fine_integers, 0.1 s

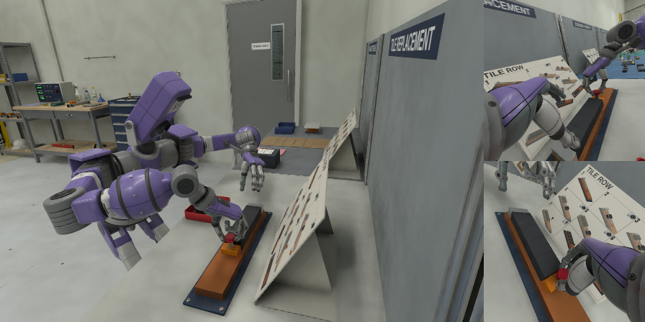R 597 -58 83, 0 0 -100, 60 80 -1, 22, tips 16 29 124, 24 66 125, 5 66 125, -10 41 57. L 514 136 138, 20 -50 -85, -88 29 -38, 86, tips 15 4 124, 24 -97 126, 7 -97 125, -10 -40 66. Base. Camera 1081 -536 561, -62 70 -35, 76 65 -5
59704,-5798,8347,-10020,-29768,81,2159,1578,2900,12396,2360,6556,12502,530,6562,12458,-996,4120,5707,51364,13609,13785,16048,-24301,8260,8617,1457,393,12448,2369,-9706,12584,675,-9743,12543,-980,-4041,6574,0,0,0

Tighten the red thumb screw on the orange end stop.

59728,-5770,8351,-16274,-26854,95,651,1726,5348,11545,2169,5249,12100,530,5362,12007,-995,4159,5643,51390,13603,13771,16056,-24306,8253,8619,1465,384,12451,2370,-9697,12586,674,-9760,12543,-978,-4054,6516,-6,3,-1
